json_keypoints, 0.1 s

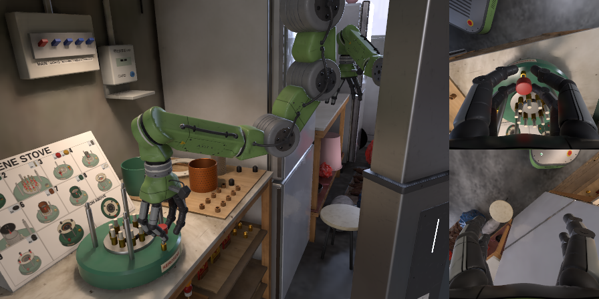R 465 -295 271, 0 0 -100, 0 100 0, 126, tips 18 -74 147, 18 74 147, -18 74 147, -18 -74 147. L 84 597 112, 0 0 -100, -43 90 0, 19, tips 19 17 147, 18 -17 147, -18 -19 147, -18 19 147. Base. Camera -591 726 542, 87 -37 -33, -41 -91 -4
{"right": {"points": [465.7, -294.6, 390.5, 465.5, -367.8, 270.6, 465.4, -221.7, 270.5], "thumb": [18.4, -73.8, 146.7], "index": [18.4, 73.6, 146.7], "middle": [-18.4, 73.6, 146.7], "ring": [-18.4, -73.7, 146.7]}, "left": {"points": [84.0, 596.6, 232.3, 76.1, 614.5, 112.4, 92.8, 579.5, 112.3], "thumb": [18.8, 17.4, 146.7], "index": [18.4, -17.4, 146.7], "middle": [-18.4, -19.5, 146.9], "ring": [-18.4, 19.3, 146.9]}, "base": [0.0, 0.0, 0.000]}

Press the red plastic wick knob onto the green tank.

{"right": {"points": [465.7, -294.6, 390.5, 465.5, -367.8, 270.6, 465.5, -221.7, 270.4]}, "left": {"points": [84.0, 595.7, 232.0, 76.0, 613.8, 112.0, 92.9, 578.6, 111.9], "thumb": [18.8, 17.7, 146.8], "index": [18.4, -17.7, 146.8], "middle": [-18.4, 1.6, 139.0], "ring": [-18.4, -1.7, 138.9]}, "base": [-0.1, 0.0, 0.000]}
